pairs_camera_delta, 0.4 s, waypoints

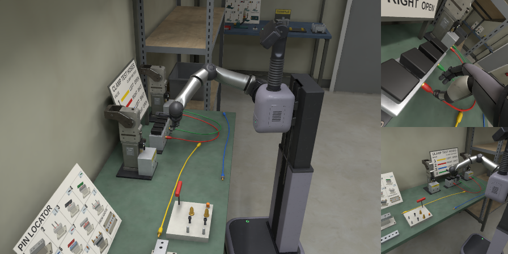R -98 14 1953, -18 85 50, 17 -47 86, 24, tips 12 21 104, 20 57 105, 5 58 105, -8 34 55. Base. Camera 1893, 1 -88 -48

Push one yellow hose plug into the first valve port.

position x=+22 y=-33 z=-22 rotation rx=+4.4 ry=-15.0 rz=+25.3 grip=-1 thumb thumb_x=+0 thumb_y=+0 thumb_z=+0 index index_x=+0 index_y=+1 index_z=+0 middle middle_x=+0 middle_y=+0 middle_z=+0 ring ring_x=+0 ring_y=+0 ring_z=+0 | base forward=+0 left=+0 turn_left=+0.0
